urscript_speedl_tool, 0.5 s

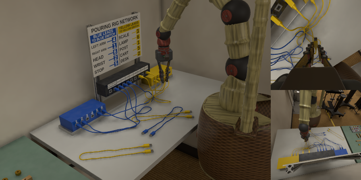R 133 710 1564, 1 100 0, 99 -1 16, 14. Base. Camera 864, -2 44 90, 100 6 0

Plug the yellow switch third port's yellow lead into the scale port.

speedl(in_tool([-0.034, -0.105, -0.006, 0.01, 0.01, -0.69]), a=5)
rq_move(240)
set_base([0.000, 0.000, 0.000])
